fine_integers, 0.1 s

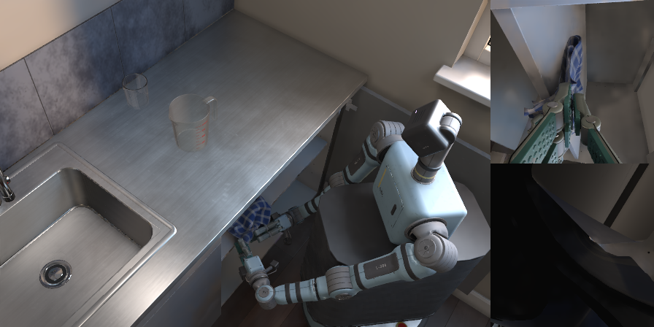R 459 -110 520, 78 53 32, 49 -21 -84, 34. L 522 -61 566, 23 -95 -19, 4 -19 98, 2. Camera 675 782 2090, -11 -61 -78, -99 13 4
45916,-11047,51995,-12982,3350,-12388,3375,52193,-6099,56645,17564,2044,1691,187

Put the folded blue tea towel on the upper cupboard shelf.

46018,-11091,52375,-12993,3312,-12609,2976,52022,-6020,56525,17571,1968,1626,538
